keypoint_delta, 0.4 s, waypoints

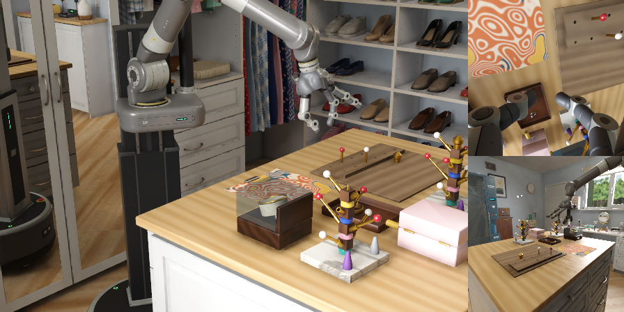R 266 590 1917, 26 97 2, 84 -23 50, 28, tips 0 -27 176, 30 125 157, 0 24 178, -30 125 157. Base. Camera 823, -1 34 94, 100 2 0

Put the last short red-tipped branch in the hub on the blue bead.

R499500498500500501500500501t500501500i500500500m500500500r500500500 B527501545
